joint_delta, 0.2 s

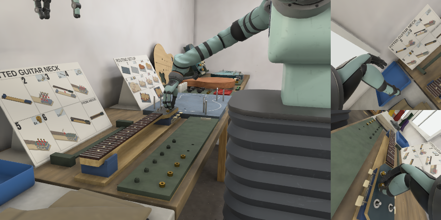R joints 46 70 -71 83 136 -49 -61, 441 -325 60, 0 -1 -100, 33 95 -1, 6, tips 11 29 104, 20 47 105, 6 48 105. L joints 77 75 -53 110 101 -95 82, 501 254 389, 0 0 -100, -100 0 0, 70, tips 12 2 105, 18 -80 105, 3 -81 105. Torso joints 385. Base. Camera 78 774 329, 32 -92 -24, -94 -33 0

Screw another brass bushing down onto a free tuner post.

R523547424591342707716494t501509497i499495499m500496498 L501498499498500499500500t500500500i500500500m500500500 B500500500
